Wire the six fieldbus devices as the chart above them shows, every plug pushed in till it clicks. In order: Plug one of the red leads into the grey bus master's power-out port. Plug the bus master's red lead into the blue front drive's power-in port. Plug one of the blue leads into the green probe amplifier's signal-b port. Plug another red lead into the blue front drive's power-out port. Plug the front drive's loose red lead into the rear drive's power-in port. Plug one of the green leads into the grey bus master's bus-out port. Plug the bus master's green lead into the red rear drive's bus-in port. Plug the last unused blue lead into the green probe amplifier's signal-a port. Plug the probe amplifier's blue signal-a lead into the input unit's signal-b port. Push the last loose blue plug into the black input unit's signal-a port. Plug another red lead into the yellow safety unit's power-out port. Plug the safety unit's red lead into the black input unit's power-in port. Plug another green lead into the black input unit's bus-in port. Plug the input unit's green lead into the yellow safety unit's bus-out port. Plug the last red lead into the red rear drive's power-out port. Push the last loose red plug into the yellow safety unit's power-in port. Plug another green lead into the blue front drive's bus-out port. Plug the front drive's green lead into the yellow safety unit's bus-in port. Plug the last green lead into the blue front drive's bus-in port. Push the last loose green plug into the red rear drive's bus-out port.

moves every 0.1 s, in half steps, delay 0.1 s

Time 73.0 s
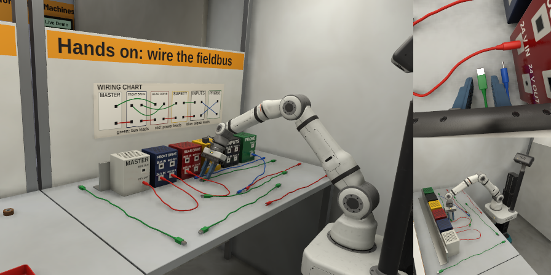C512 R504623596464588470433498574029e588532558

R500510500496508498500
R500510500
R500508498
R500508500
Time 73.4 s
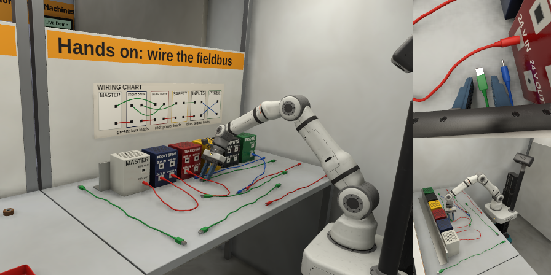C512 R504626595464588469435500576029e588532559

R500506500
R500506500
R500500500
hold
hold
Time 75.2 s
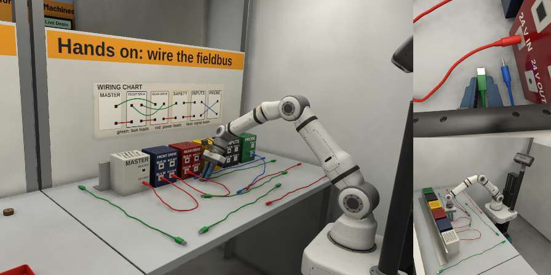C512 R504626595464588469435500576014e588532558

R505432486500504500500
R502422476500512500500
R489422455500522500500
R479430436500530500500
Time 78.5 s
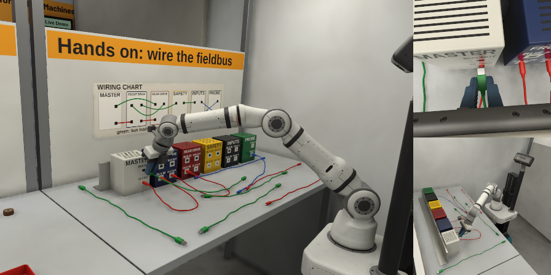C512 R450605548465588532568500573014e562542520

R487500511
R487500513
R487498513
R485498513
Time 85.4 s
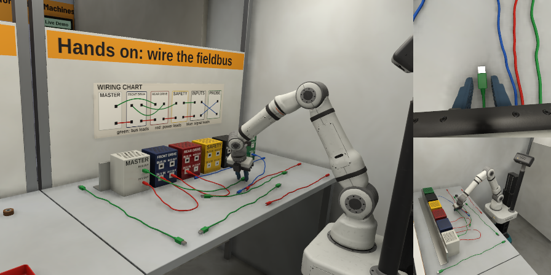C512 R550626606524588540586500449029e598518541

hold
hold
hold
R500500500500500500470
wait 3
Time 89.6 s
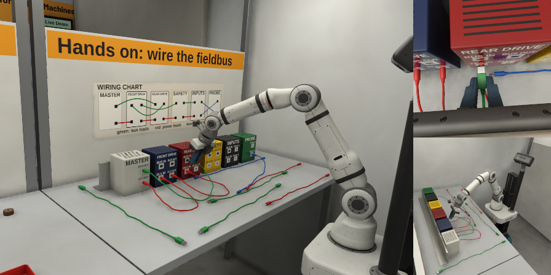C512 R491605591466588532568500573014e590520536

R487500513
R487498515
R485498515
R485500515
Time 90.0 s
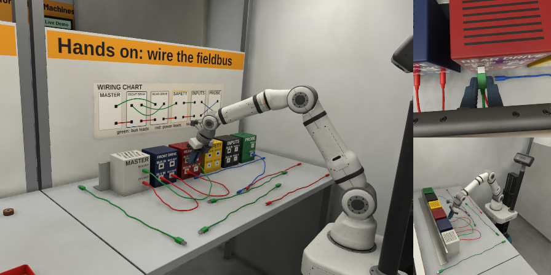C512 R488605594466588532568500573014e587523537

R485502515
R489502511502500502500
R489502511
R491502509
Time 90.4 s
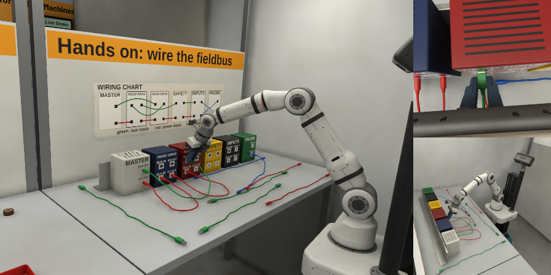C512 R487605595466589532568500573014e586524538

R491502509
R489502511
hold
R487502513
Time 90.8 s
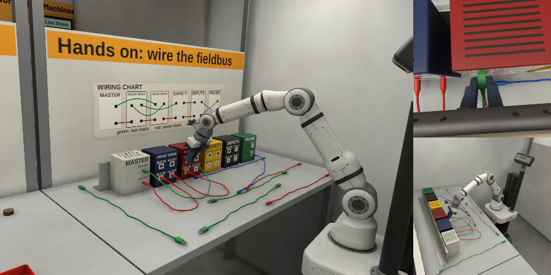C512 R487604595467589531568500573014e585524539

hold
R485502515
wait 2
R498502502502500502500
R500502502504500504512
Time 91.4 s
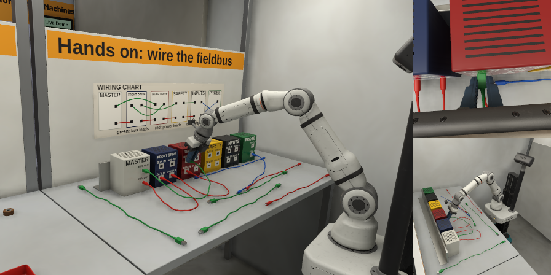C512 R487604595467589531568500573014e586524539

hold
hold
R500502500
R502496496
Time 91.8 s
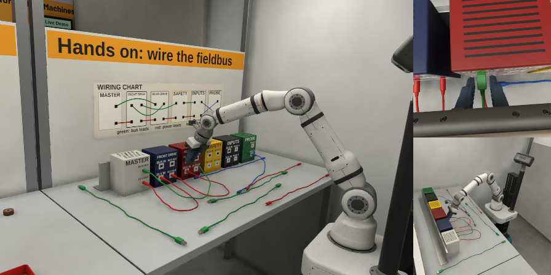C512 R486605596466588532568500573026e586524538

R511482491
R521466484
R535450483498504500500
R549444490496510498500
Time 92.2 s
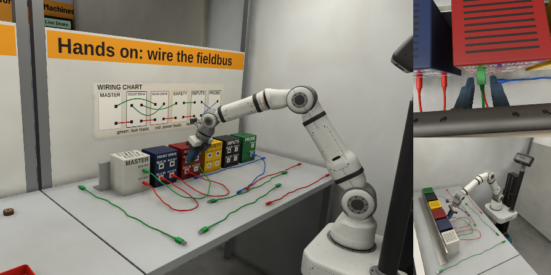C512 R490600593466588532569500573026e591520535

R567458519494518498500
R577474548492522497500
R577492568492524497500
R573502576492526497500
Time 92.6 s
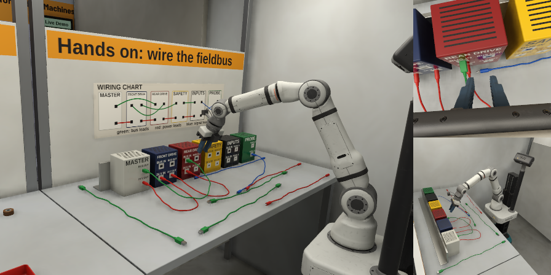C512 R504592599471590532578502563026e600515536

R570508579492530497500
R570512579490530499500
R568512579490530499500
R570510579490532499500
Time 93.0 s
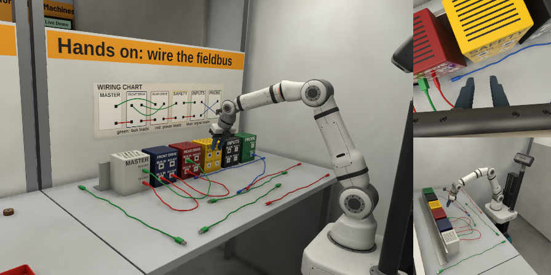C512 R520594617479593531590505544026e602516543

R568510579490534501500
R568510579490534501500
R568510577490534501500
R568512577490534503500
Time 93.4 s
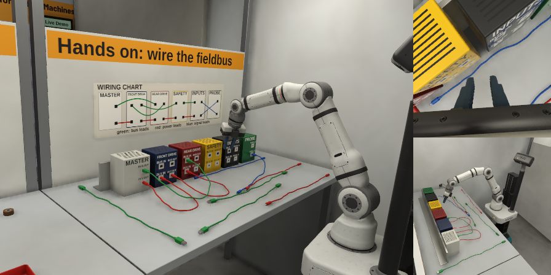C512 R535596634486595528598509519026e604520553

R568510577492534503500
R568510577492534503500
R568510577492534505500
R568510579492534505500
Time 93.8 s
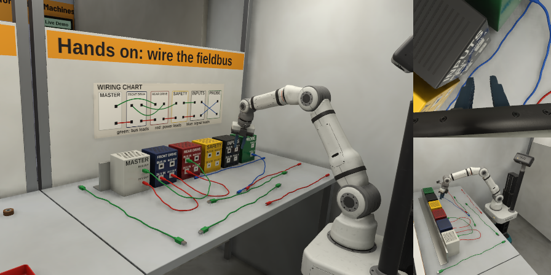C512 R550598651490597524599512493026e607524563

R568510579492532505500
R566512577492532505500
R568512577493532508500
R568510577495530508500
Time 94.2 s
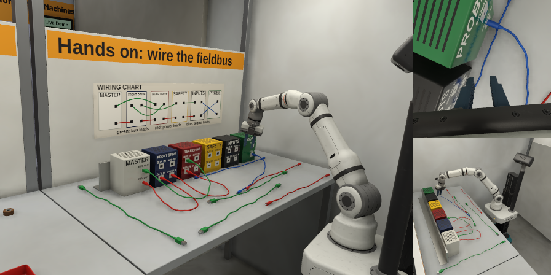C512 R564601669491598519593515467026e611533576

R568510577495528508500
R566514577495528508500
R564522577495526508500
R561528575496524506500
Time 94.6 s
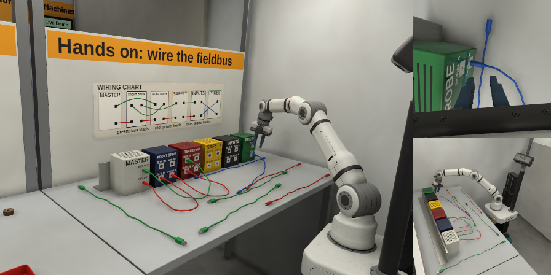C512 R579604686489598517583519447026e616545589

R551538566498520506500
R540546557500516504500
R529548544500514504500
R516550531500510502500
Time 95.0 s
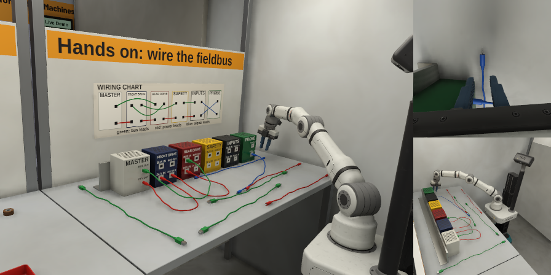C512 R589612700488598517574520436026e619563601

R507544519500504502500
R499534510
R498520506
hold
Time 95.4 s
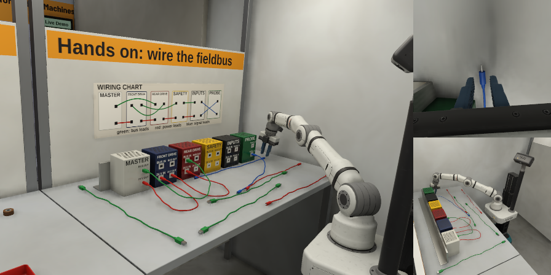C512 R591621703487598517571521433026e620569603

hold
hold
hold
R500500498500500500506
R500502496
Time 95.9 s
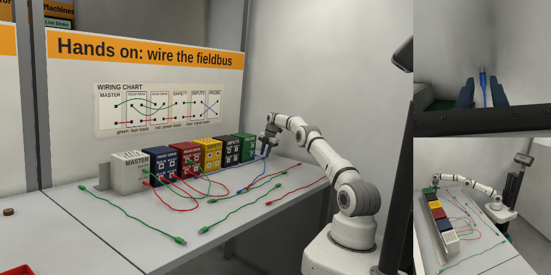C512 R590622704487598517571521433026e620568603

R501502492
R498504494
R498506496
R500510498
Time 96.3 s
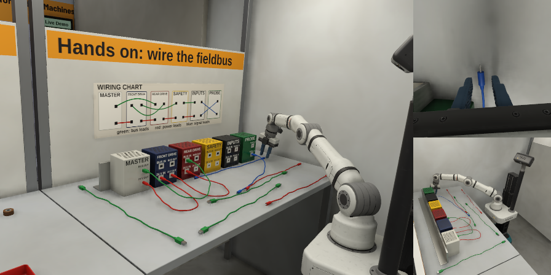C512 R590622702487598517571521433032e620565602

R500508498
R500508498
R500510500
R500508500
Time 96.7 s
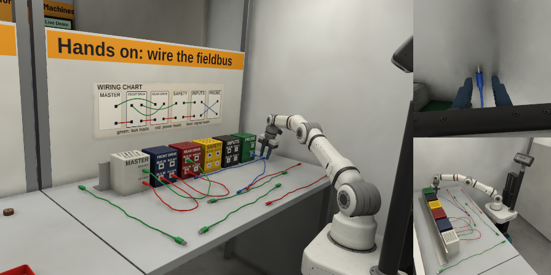C512 R590625702487598517571521433032e620565602

R502506500
R502504500
R500508500
R500500500
hold
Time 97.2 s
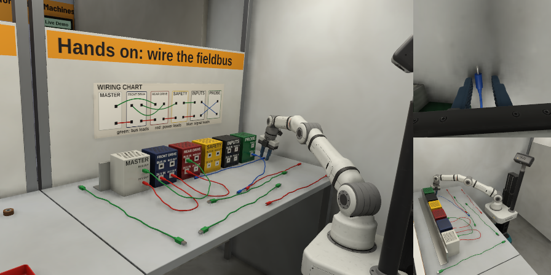C512 R590626702487598517571521433031e620565602

hold
hold
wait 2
R508498495505502488500
R515498487508504479500
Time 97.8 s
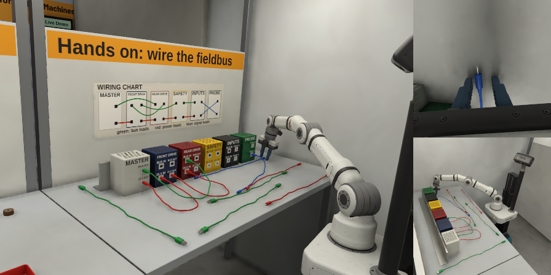C512 R590626702488598517571521433031e619563601

R517498483510504477500
R517498485510504477500
R515498483510504475500
R515500483510504475500
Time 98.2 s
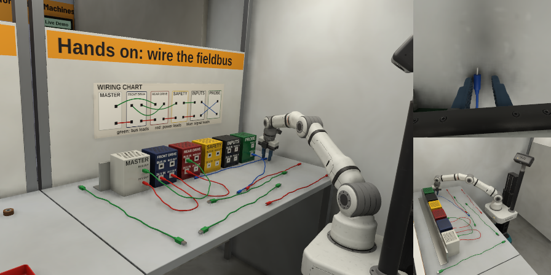C512 R594626699506597524572512432032e616554595

R517500483510502475500
R517498485510502475500
R517500485510502477500
R515500485508500479468
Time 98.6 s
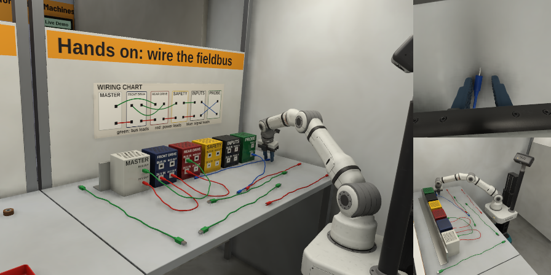C512 R598626695525592532573504431032e613549591

R511500491505500486500
R502500498502500494500
R500500500
hold
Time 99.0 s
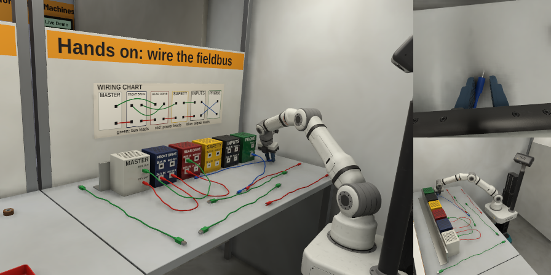C512 R600626694532588535573500432016e612548590

hold
hold
hold
R500500500500500500521
hold
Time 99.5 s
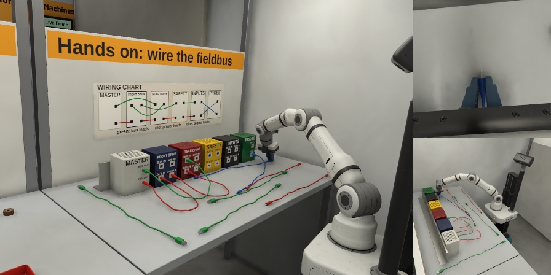C512 R600626694532588535573500432011e612548590

hold
hold
hold
hold
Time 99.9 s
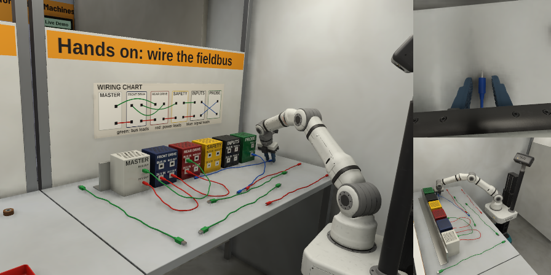C512 R599626694532588535573500432032e612548590

R500490498
R500472498
R500466500
hold
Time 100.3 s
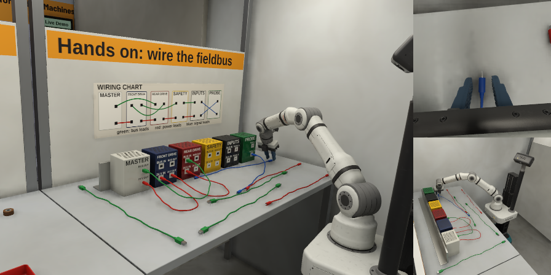C512 R599621693532588535573500432032e612546589

hold
hold
hold
R498500498500502500496
R496500496500504500500
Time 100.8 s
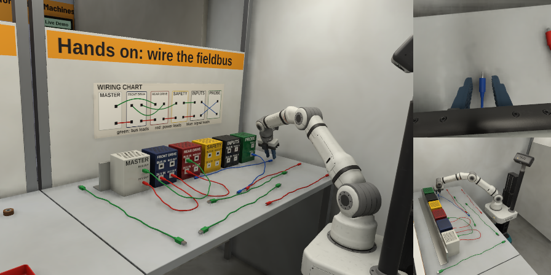C512 R599621694532588535573500431032e612546589

R494502496500504500500
R494504496500506500500
R494508496500506500500
R496508496500506500500
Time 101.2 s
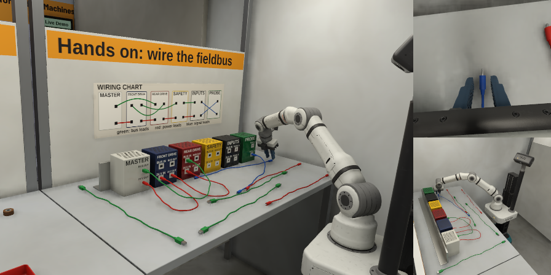C512 R598622693534588533570500429028e611547589

R500508498500506500500
R500510500500506500500
R500510500
R500510500500502500500
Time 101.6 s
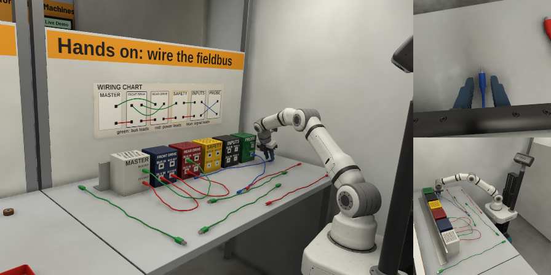C512 R598624692535588532567500426028e610549590

R500508498
R500508500
R500506500
R500506500
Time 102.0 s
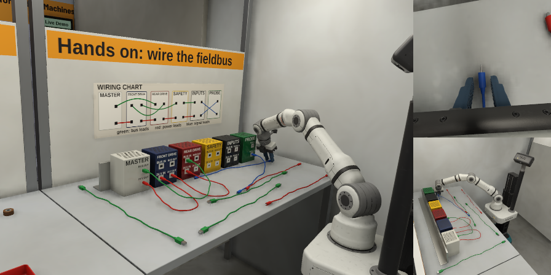C512 R598626692535588532567500425028e610549590

R500506500
R500508500
R500500500
hold
hold
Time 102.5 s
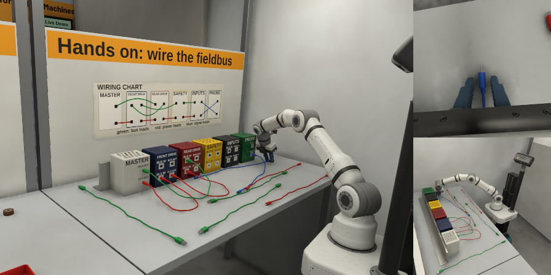C512 R598626692535588532567500425028e610550590

hold
hold
hold
R500500500500500500472
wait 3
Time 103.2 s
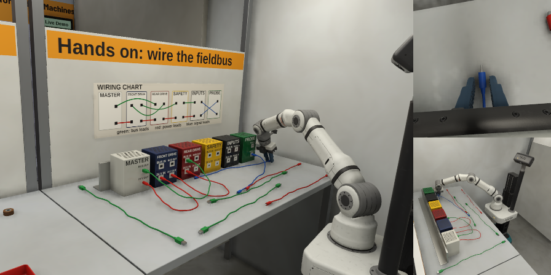C512 R598626692535588532567500425015e610550590

hold
hold
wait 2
R502478498
R504454496
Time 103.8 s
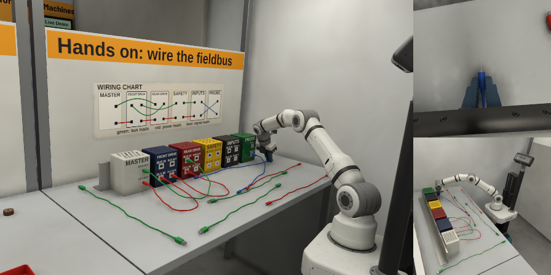C512 R598626692535588531567500425010e610549590

R511432493500494500500
R519422485498488500500
R536416475498484500500
R549418466500480500500
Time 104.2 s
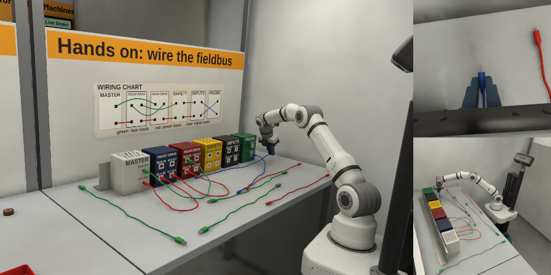C512 R601611690533588533571500430010e615539583

R559426456500476500500
R568436451500476500500
R572444449500474500500
R572448447498472500500
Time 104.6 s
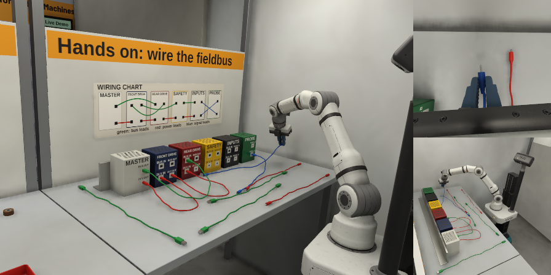C512 R615595680527588539583500444010e625522568

R574450447498470500500
R574450447500470500500
R574450447500470500500
R574450447498468498500
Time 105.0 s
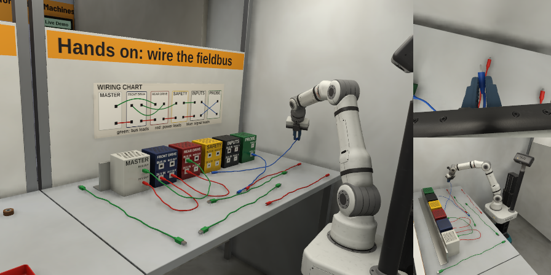C512 R631584669517588544593501464010e635512551

R574450447498468498500
R572450445500468500500
R565452439500466500500
R544460441498464498500
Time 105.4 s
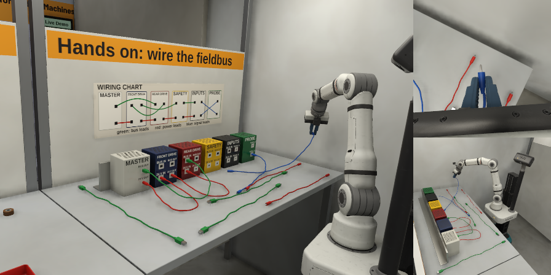C512 R647574657505588547599500488010e641506535

R486494469498464498500
R430530503500464500500
R404548525498464500500
R403548531500464500500
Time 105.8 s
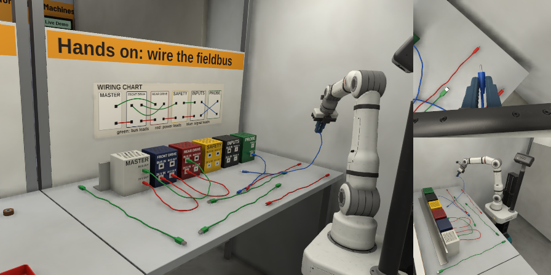C512 R640575652493588547599500515010e641506535

R405548531500464500500
R405548533500466500500
R407548535500468502500
R407548535502468502500
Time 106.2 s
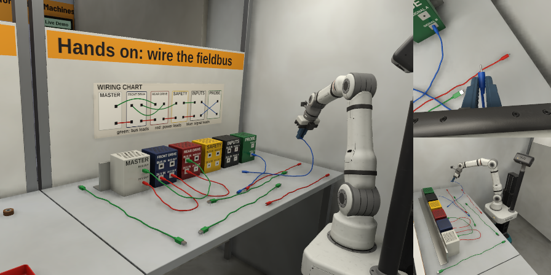C512 R620585659482589543592499540010e637510546

R409548537502468502500
R409548539500470500500
R413546544500474500500
R419544544500476500500
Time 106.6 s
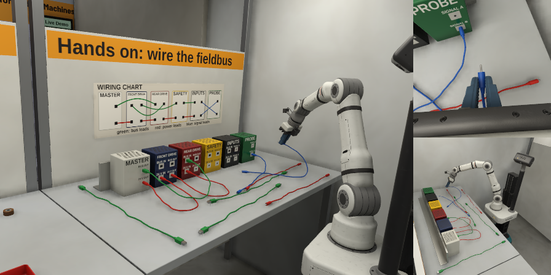C512 R600596667472589537580500560010e631516560

R428538547500480502500
R438532548502484502500
R451522544502488500500
R459512539500492500500
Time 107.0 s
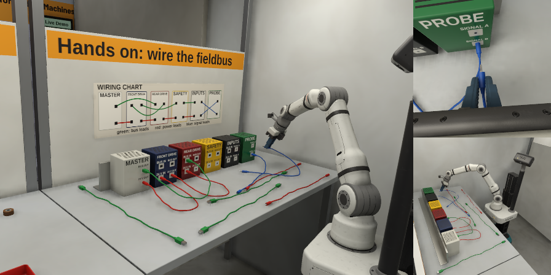C512 R585604677467588533570500571010e625526573

R468504532500496502500
R476500522
R487498511
hold
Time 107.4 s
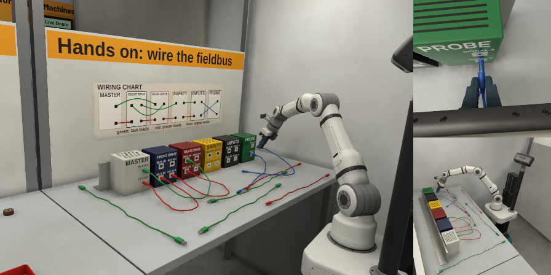C512 R579604683465588532568500573010e623531578

hold
hold
hold
hold
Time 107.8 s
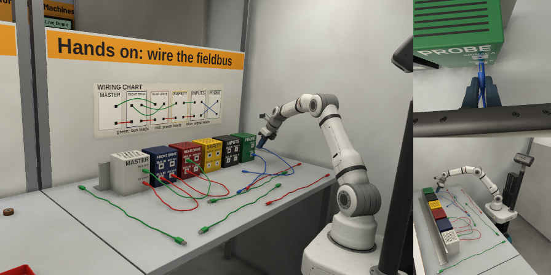C512 R578605684465588532568500573010e623531578

R494498504
R487496509
R485498513
R487500513
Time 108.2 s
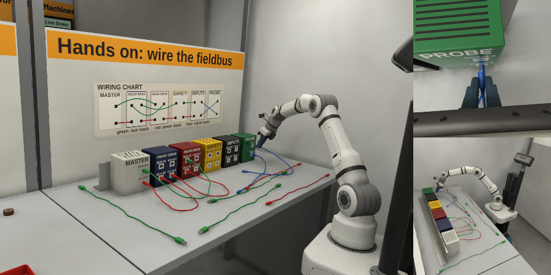C512 R576604685465588532568500573010e621532579

R485500515
R483498515
R483498513
R487498511
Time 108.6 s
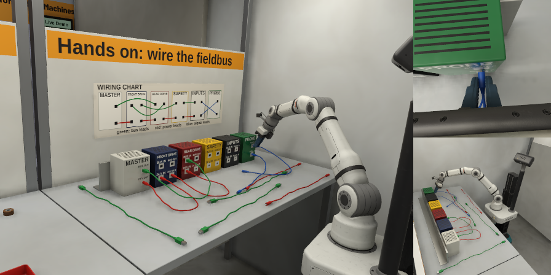C512 R574604687466589531568500573010e620535582

hold
R487500511
R485500513
hold
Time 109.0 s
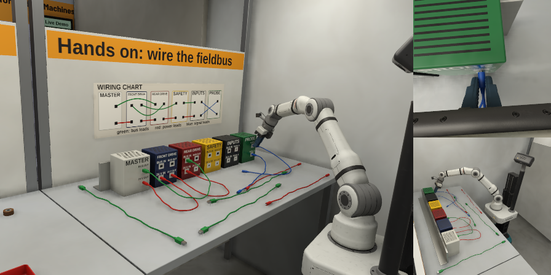C512 R574604688466589531568501573011e620536582

R489498509
R489498509
R487498511
R485498511
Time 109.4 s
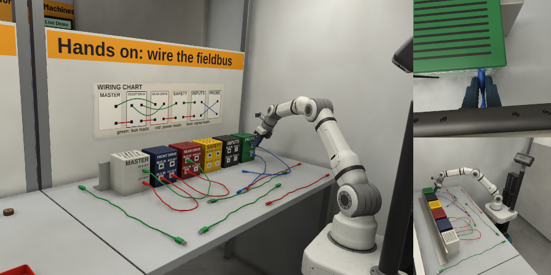C512 R573604688466589531568501573010e619537583

hold
hold
R498500502502500502500
R498498502504500502517
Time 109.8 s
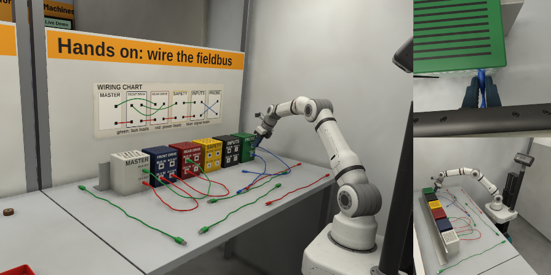C512 R573604688467589530568501573010e619536583

hold
R498498502504500502500
hold
R502496496
